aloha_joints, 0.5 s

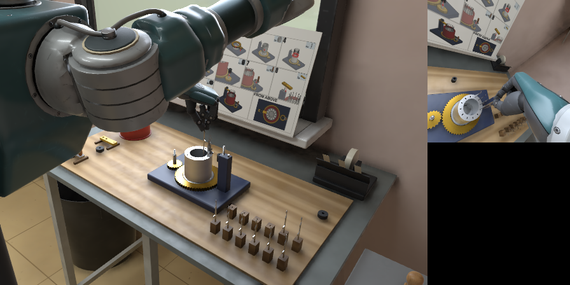R joints 105 16 -122 112 -113 95 -34, 497 -54 209, 8 -9 -99, 65 -75 12, 0, tips 15 40 124, 17 51 125, 7 45 63, -10 42 56, -22 42 51. Torso joints 810. Base. Camera -275 -455 636, 79 38 -48, 45 -89 4
[1.825, 0.277, -2.130, 1.953, -1.973, 1.661, -0.593, 0.00, 0.015, 0.040, 0.124, 0.017, 0.051, 0.125, 0.007, 0.045, 0.063, -0.010, 0.042, 0.056, -0.022, 0.042, 0.051, 0.810, 0.000, 0.000, 0.000]

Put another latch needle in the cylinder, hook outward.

[1.816, 0.263, -2.137, 1.964, -1.984, 1.674, -0.562, 0.00, 0.018, 0.053, 0.120, 0.019, 0.039, 0.121, 0.007, 0.045, 0.063, -0.011, 0.043, 0.056, -0.021, 0.041, 0.051, 0.810, 0.000, 0.000, 0.000]
